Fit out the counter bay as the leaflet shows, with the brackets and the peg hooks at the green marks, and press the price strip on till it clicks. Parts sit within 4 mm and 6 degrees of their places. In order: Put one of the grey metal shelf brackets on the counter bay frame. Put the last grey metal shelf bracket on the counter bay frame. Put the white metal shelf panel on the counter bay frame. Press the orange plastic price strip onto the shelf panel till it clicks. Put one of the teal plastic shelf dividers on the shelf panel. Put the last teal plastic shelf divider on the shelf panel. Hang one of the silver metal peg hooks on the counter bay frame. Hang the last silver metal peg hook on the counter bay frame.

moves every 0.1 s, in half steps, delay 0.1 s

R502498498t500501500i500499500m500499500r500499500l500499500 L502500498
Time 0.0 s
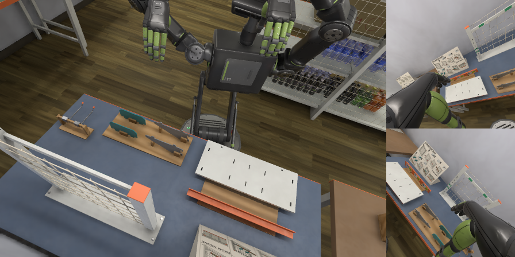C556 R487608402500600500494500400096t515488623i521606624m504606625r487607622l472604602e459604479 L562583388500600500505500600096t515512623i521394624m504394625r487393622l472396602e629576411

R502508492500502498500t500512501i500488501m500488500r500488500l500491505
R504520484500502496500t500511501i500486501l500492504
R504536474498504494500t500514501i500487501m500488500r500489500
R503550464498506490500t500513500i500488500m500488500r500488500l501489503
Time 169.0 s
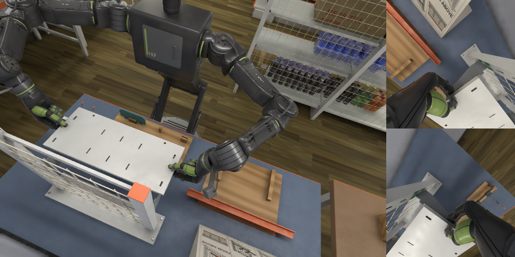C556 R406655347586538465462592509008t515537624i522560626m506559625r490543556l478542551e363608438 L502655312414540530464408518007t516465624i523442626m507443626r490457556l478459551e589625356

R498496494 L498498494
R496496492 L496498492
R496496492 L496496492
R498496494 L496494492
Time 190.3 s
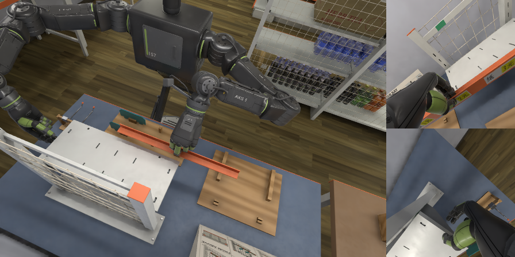C556 R396661339586539466462592510030t515524624i523569626m506569626r490540566l478540559e365612431 L500645328496600497538505593000t515460624i523448625m505448624r490458556l478459551e581623351

L420500531
L422498533e413498463
L419498537e408490469
L421500537e410478477
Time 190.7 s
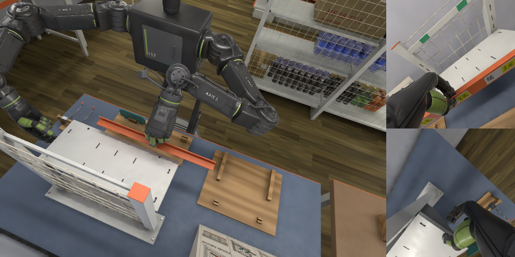C556 R396661339586539466462592510030t515524624i523569626m506569626r490540566l478540559e365612431 L482645335496600497538504593000t515460624i523448625m505448624r490457556l478459551e561622342

L424502531e418472483
L432502527e426474489
L442502525e438472493
L456500519e456478497
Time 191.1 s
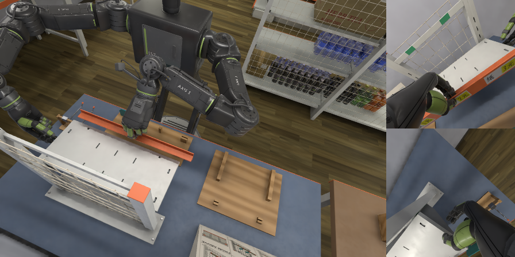C556 R396661340586539466462592510030t515524624i523569626m506569626r490540566l478540559e365612431 L467646341497600497538504593000t515460624i523448625m505448624r490457556l478459551e548618340

L468500512e464492499
L486500506e482502500
L498498502e496498500
hold
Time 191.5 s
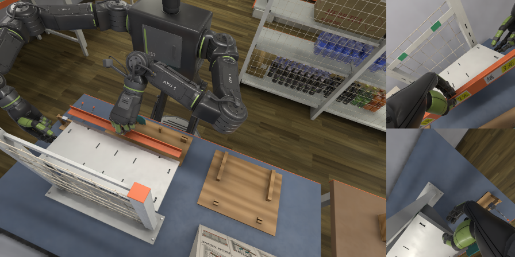C556 R396661340586539466462592510030t515524624i523569626m506569626r490540566l478540559e365612431 L459646343497600497538504593000t515460624i523448625m505448624r490457556l478459551e540615339

hold
hold
hold
L504498502
L506498500
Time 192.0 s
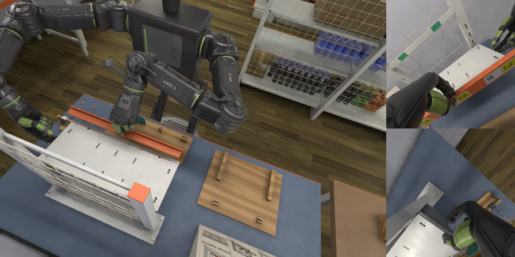C556 R396661340586539466462592510030t515524624i523569626m506569626r490540566l478540559e365612431 L459646343496600497538504593000t515460624i523448625m505448624r490457556l478459551e540614339

L506498500
hold
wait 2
L502500500498500500500
L502504498
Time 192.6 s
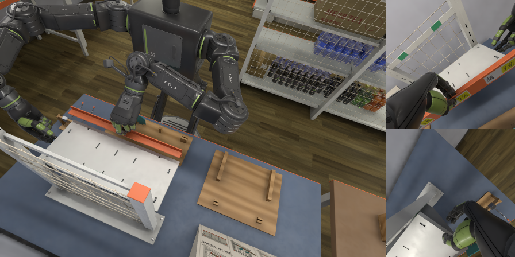C556 R396661340586539466462592510030t515524624i523569626m506569626r490540566l478540559e365612431 L459646343496600497538504593000t515460624i523448625m505448624r490457556l478459551e541614339

L502506498498500502500
L502508496
L500508496
L500508496
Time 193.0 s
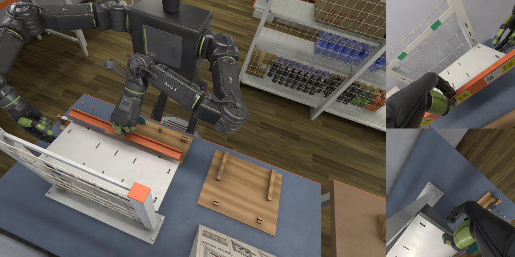C556 R396661340586539466462592510030t515524624i523569626m506569626r490540566l478540559e365612431 L459648342496600495538506592000t515460624i523448625m505448624r490457556l478459551e541616339

L502508498
L504508498498500500500t501481492i498511495
L504506498
L502506496
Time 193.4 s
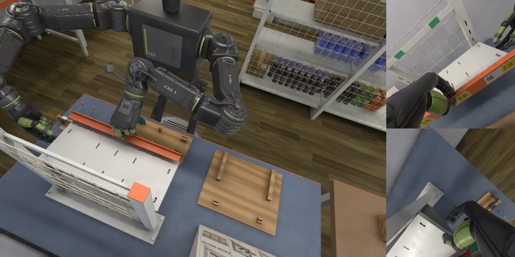C556 R396661340586539466462592510030t515524624i523569626m506569626r490540566l478540559e365612431 L459651341496600495538507592000t515461624i523448625m505448624r490457556l478459551e541617339

L502506496
L502506496498500502500
L500504498
L500502500
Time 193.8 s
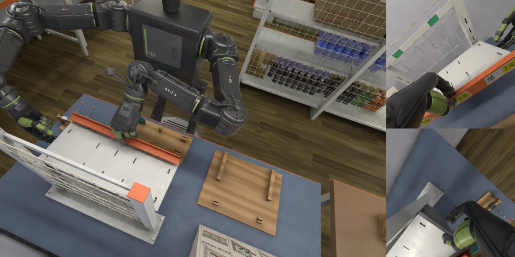C556 R396661340586539466462592510030t515524624i523569626m506569626r490540566l478540559e365612431 L459652340495600494537508592000t515461624i523448625m505448624r490457556l478459551e542618339

hold
hold
hold
L502500502
L502502500
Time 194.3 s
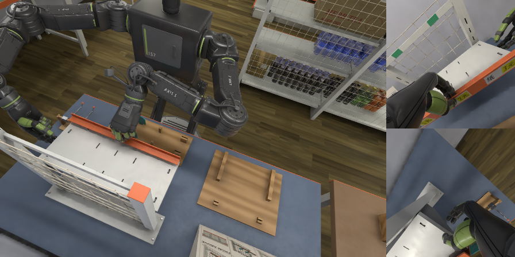C556 R396661340586539466462592510030t515524624i523569626m506569626r490540566l478540559e365612431 L458653340495600494537508592000t515461624i523448625m505448624r490457556l478459551e542619339

L504502500
L504502500
L504502502
L502502502
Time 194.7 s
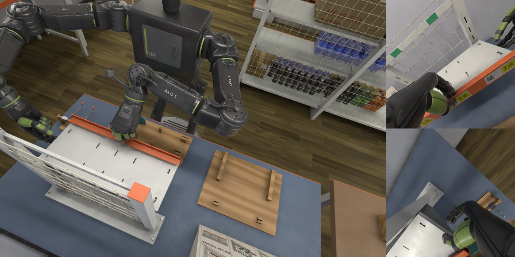C556 R396661340586539466462592510030t515524624i523569626m506569626r490540566l478540559e365612431 L458654340495600494538508592000t515461624i523448625m505448624r490457556l478459551e542619340

L502504502
L502504502
L504504502
L504504502
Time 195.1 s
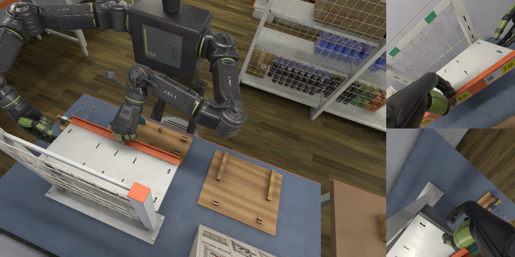C556 R396661340586539466462592510030t515524624i523569626m506569626r490540566l478540559e365612431 L458655340495600494538508592000t515461624i523448625m505448624r490457556l478459551e542620340

L502504500
L502504500
L502506500
L504506502
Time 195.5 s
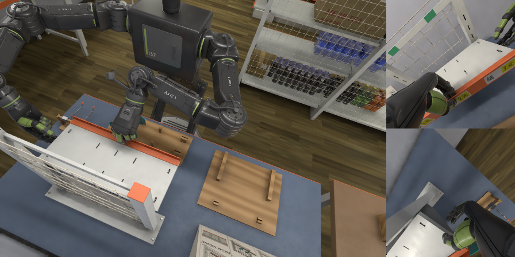C556 R396661340586539466462592510030t515524624i523569626m506569626r490540566l478540559e365612431 L458656340495600494537508592000t515461624i523448625m505448624r490457556l478459551e542620340

L502496500
L502496500
hold
hold
hold
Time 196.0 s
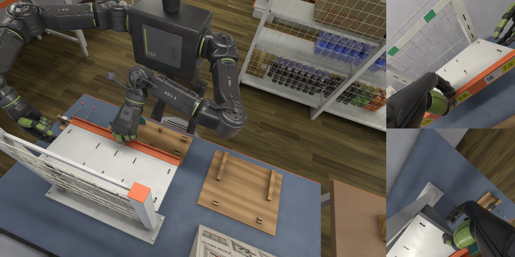C556 R396661340586539466462592510030t515524624i523569626m506569626r490540566l478540559e365612431 L458656340495600494537508592000t515461624i523448624m505448624r490457556l478459551e542621340

hold
hold
L502500502
L502502502
hold
L504504500
hold
L502506500
hold
L502508500
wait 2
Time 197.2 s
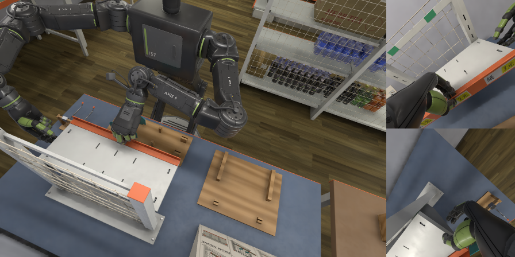C556 R396661340586539466462592510030t515524624i523569626m506569626r490540566l478540559e365612431 L458656340495600493537508592000t515461624i523449624m505449624r490457556l478459551e542621340

L504508500
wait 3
L504504502
L504502502t502479491m500507496
L502500502
L502498502
hold
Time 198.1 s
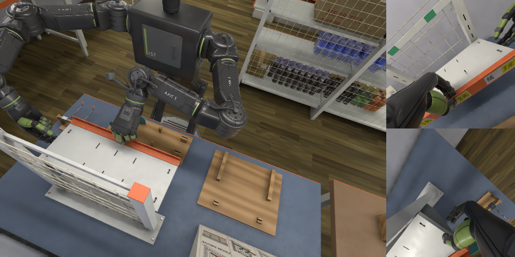C556 R396661339586539466462592510030t515524624i523569626m506569626r490540566l478540559e365612431 L458656340495600494537508592000t515461624i523448624m506448624r490457556l478459551e542621340

L504496502
hold
L504496502
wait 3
L502496502
hold
hold
L502494502
hold
L504492502500500500500
hold
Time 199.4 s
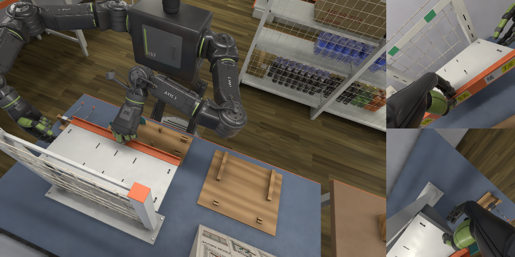C556 R396661339586539466462592510030t515524624i523569626m506569626r490540566l478540559e365612431 L459656340495600494537507592000t515461624i523448625m506448624r490457556l478459551e542620340

hold
L502496502
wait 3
L502498500
L502500500
hold
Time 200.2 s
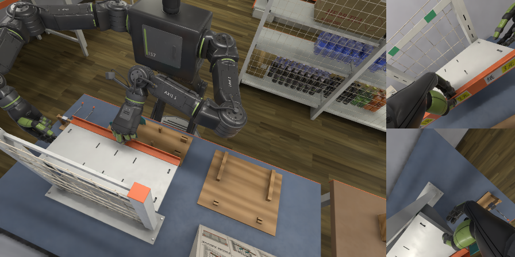C556 R396661340586539466462592510030t515524624i523569626m506569626r490540566l478540559e365612431 L459656340496600494538507592000t515461624i523448625m506448624r490457556l478459551e542621340

L502500500
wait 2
Lt501485494i498509496m500506497
Lt500495498i499503499m500502499
Lt500501500i500499500m500499500
Lt500503500i500496500m500497500
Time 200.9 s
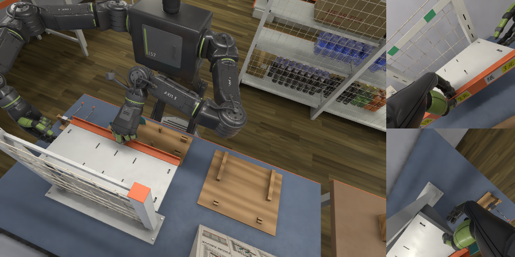C556 R396661340586539466462592510030t515524624i523569626m506569626r490540566l478540559e365612431 L458656340495600494537507592000t515463624i523448625m506448624r490457556l478459551e542621340

Lt500504500i500494500m500495500
Lt500511500i500486501m500487501r500502503l500501504
Li501488501r500503504l500501503
Lt500506501i500489501m500491501r500502506l501502506
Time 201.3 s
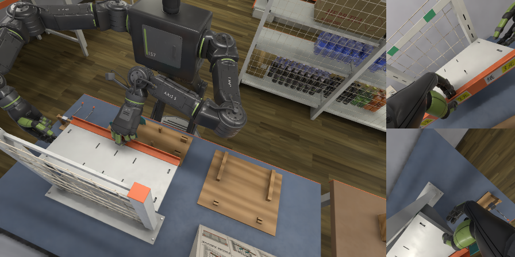C556 R396661340586539466462592510030t515524624i523569626m506569626r490540566l478540559e365612431 L458656340495600494537507592016t515470624i523438625m506439624r490458558l478459553e542621340

Li500493500m500495501l501500503
Li500499500m500496501r500500502l500500503
Li500502500r500500502l500500502
L502498502m500497501r500500502
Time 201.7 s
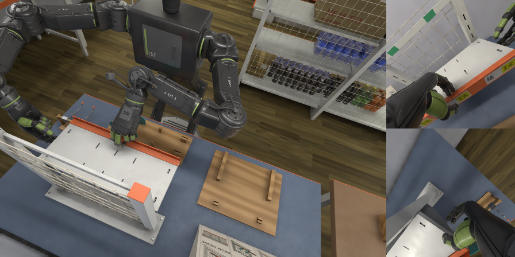C556 R396661340586539466462592510030t515524624i523569626m506569626r490540566l478540559e365612431 L458656340495600494537507592026t515473625i524432625m506433625r490460563l478460557e542621340

Lr500500502
Lr500500502l501500501
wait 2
L502480502
L502462504
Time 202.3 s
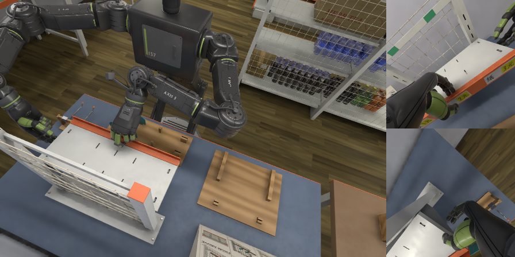C556 R396661339586539466462592510030t515524624i523569626m506569626r490540566l478540559e365612431 L458655340495600494537507592026t515473625i524433625m506431626r490460566l479460559e542620340

L504452518500500496500m500501500
Re502500496 L503452536502498494500e474450500
L503476564502498490500m500502499e460428505
L505504588502498484500e450420509
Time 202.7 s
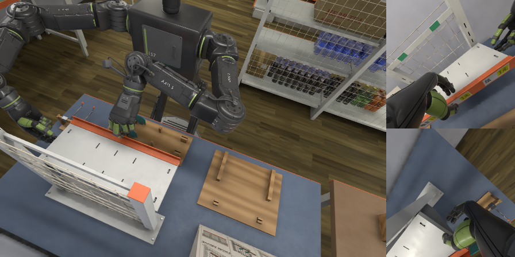C556 R396661339586539466462592510030t515524624i523569626m506569626r490540566l478540559e365611431 L459647348500600495537505593026t515473625i524433625m506432626r490460566l479460559e536610340

L503520596502496484500m500501500e432424519
L497528592502496486500e428430525
L491542582e428438531
L487556572e426468531
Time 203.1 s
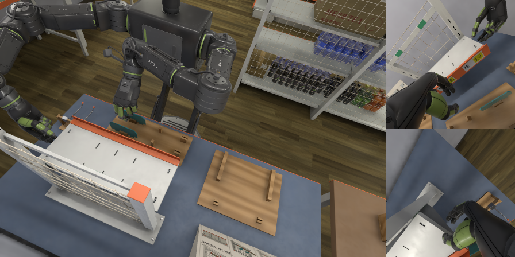C556 R396661340586539466462592510030t515524624i523569626m506569626r490540566l478540559e365612431 L458652365509599496535501594025t515473625i524433625m506433625r490460566l479460559e525597343

L485564568e424506525
L485566568e422538523
L483564570e426576517
L481562570e432608517
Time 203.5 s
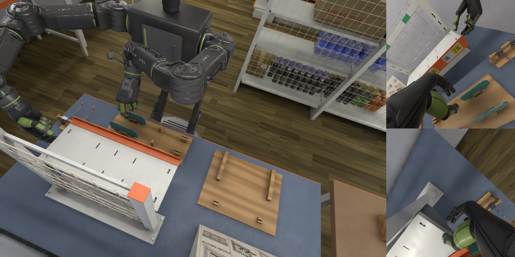C556 R396661339586539466462592510030t515524624i523569626m506569626r490540566l478540559e365612431 L454667380510599496535501594025t515473625i524433625m506433626r490460566l479460559e508596349

L483560560500500500500e444614521
L487560544e464606523
L496552524e486586516
L500538508e502560506
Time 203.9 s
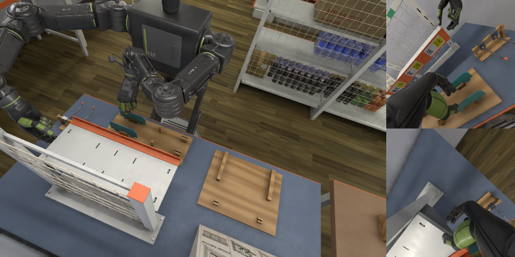C556 R396661340586539466462592510030t515524624i523569626m506569626r490540566l478540559e365611431 L450681392510599496535500594025t515473625i524433625m506433626r490460566l479460559e496624354

L504522500e506536502
Le504508498
hold
L502498502
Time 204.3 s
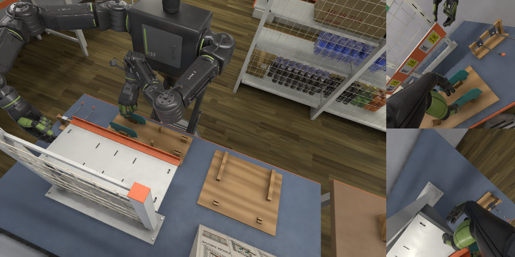C556 R396661339586539466462592510030t515524624i523569626m506569626r490540566l478540559e365612431 L451684392510599496535500594025t515473625i524433625m506433626r490460566l479460559e497628355

Lt500498500i500501500m500501500
L504502502t500493498i500503499m500503499e502508500
L504506502t500497500i500503500m500503500e506518498
L504508500t500494498i500503499m500503499e506522500
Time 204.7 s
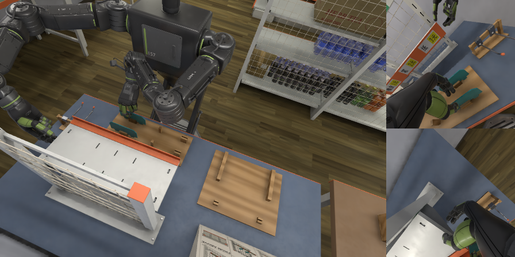C556 R396661340586539466462592510030t515524624i523569626m506569626r490540566l478540559e365612431 L451685392510599496535500594019t515469624i524435625m506435625r490460566l479460559e497629355

L506508500t501490497i499504499m500504498r500500497l500500498e506520500
L506508500t500502500i500500501m500500501r500500501l500501501e506516500
L504508502i500499501m500499501e504512500
L502510502t499507502e502512502
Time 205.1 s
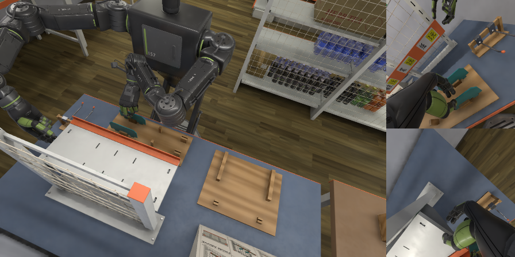C556 R396661340586539466462592510030t515524624i523569626m506569626r490540566l478540559e365612431 L451687392510599496535500594013t516465623i523437625m506437625r490460565l479461559e498633355

L502510502e502512502
L502510500e504512500
L504510500e504510500
L504508502e504514502
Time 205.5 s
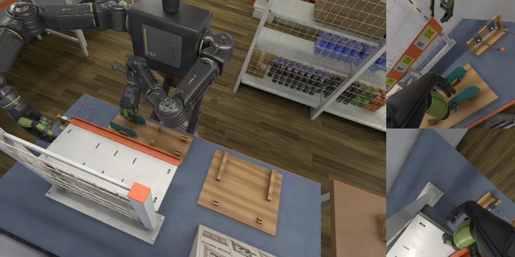C556 R396661340586539466462592510030t515524624i523569626m506569626r490540566l478540559e365612431 L451690392510599496535500594019t515470624i523436625m506437625r490460566l479461560e499636355

L502508504
L502508502
L502506502
L504504500502500500500
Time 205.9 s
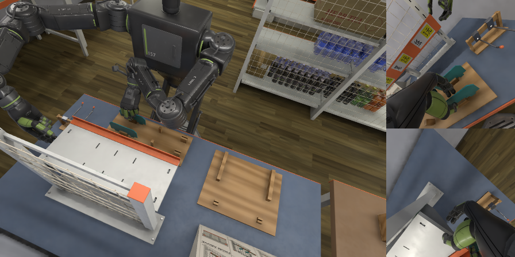C556 R396661340586539466462592510030t515524624i523569626m506569626r490540566l478540559e365612431 L451692392510599496535500594019t515470624i523436625m506437625r490460566l479461560e499638356

hold
hold
Lt500498500i500501500m500501500
Lt500495500i500505500m500505500
Lt500495500
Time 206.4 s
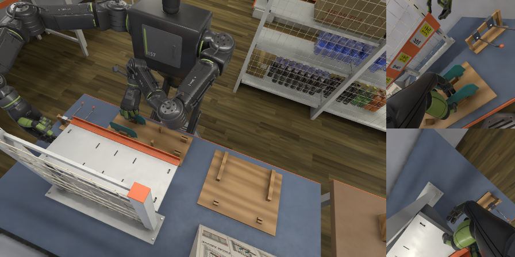C556 R396661340586539466462592510030t515524624i523569626m506569626r490540566l478540559e365612431 L452692392510599497535499594017t515469624i523437625m506437625r490460566l479461560e500638355

Lt500495500i500505500m500505500
Lt500495500i500505500m500505500
Lt500496500i500505500m500505500
L502498502t500495500i500506500m500505500
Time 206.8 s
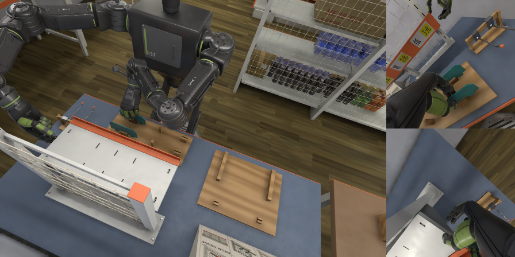C556 R396661340586539466462592510030t515524624i523569626m506569626r490540566l478540559e365612431 L452692392510599497535499594004t515463624i524444626m506444625r490460566l479461560e500638355

Lt500495500i500505500m500505500
Lt500496499i500502499m500502499r500500499
Lt501488495i499505497m499505497r500500497l500499498
Lt502481492i498508496m499508495l501500497
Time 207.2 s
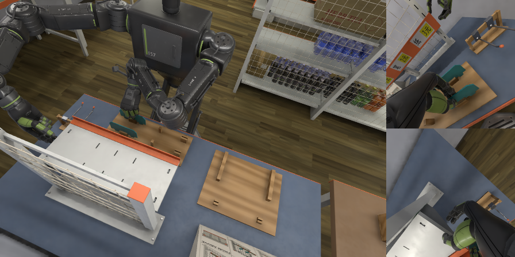C556 R396661340586539466462592510030t515524624i523569626m506569626r490540566l478540559e365612431 L452692392510599497535499594000t515462625i524447626m506447626r490460566l479461560e499638355

Lt502480492m499509495r500500497l501500497
Li497510496m500510495r500500497l501500497
Lr500500497
Lr500500497l500500498
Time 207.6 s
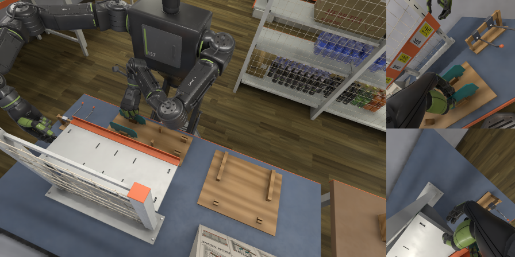C556 R396661340586539466462592510030t515524624i523569626m506569626r490540566l478540559e365612431 L452692392510599497535499594000t515460624i523447625m507447625r491460562l479461556e499638355

Lt502481492m498509495r500500497l500500498
L502496500
L502492502r500499497l500499498
L502488502
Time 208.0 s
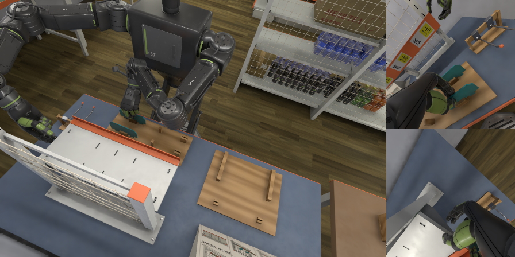C556 R396661340586539466462592510030t515524624i523569626m506569626r490540566l478540559e365612431 L451692392510599497535499594000t515460624i523447625m506447625r491460559l479461554e499638355

L502482502e494484500
L502476502r499499499l500499499e492474498
L502472502e492470496
L502470500e492472498
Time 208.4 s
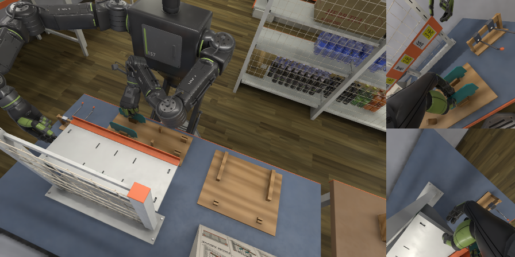C556 R396661340586539466462592510030t515524624i523569626m506569626r490540566l478540559e365612431 L451688392510599497535500594000t515460624i523447625m506447625r490459557l479459552e498633355

L502470500r500499499l500499499e494470496
L502476502e494474498
L502482500
L502488500
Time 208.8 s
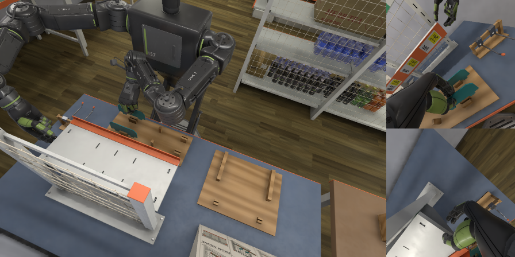C556 R396661340586539466462592510030t515524624i523569626m506569626r490540566l478540559e365612431 L451683392510599497535499594000t515460624i523447625m506447625r490458556l478458551e497628354

hold
hold
L504496500
L506484494500504500500
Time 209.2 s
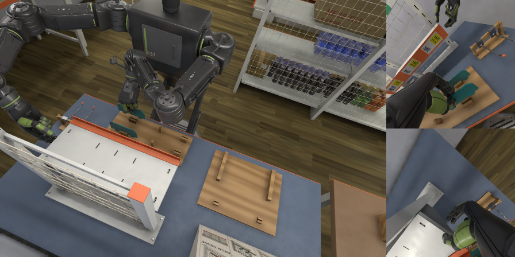C556 R396661340586539466462592510030t515524624i523569626m506569626r490540566l478540559e365612431 L451682392510599497535499594000t515460624i523447625m506447625r490458556l478458551e497628354

L512470486498510502500
L518456480498516502500
L522444476500520500500e540450471
Re500504498 L524434472500524500500e552412469
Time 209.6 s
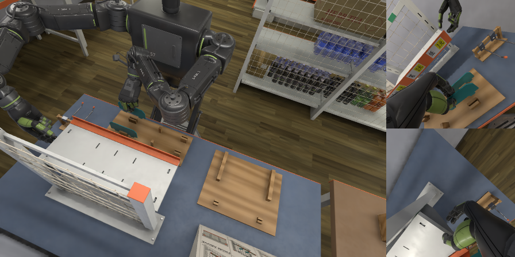C556 R396661340586539466462592510030t515524624i523569626m506569626r490540566l478540559e365612431 L454675389509599495543500590000t515460624i523447625m506447625r490458556l478458551e501624351

L526428470500528502500e564382473
L526428468500528502500e578378481
L525430466500528500500e590408483
L525430462500530500500
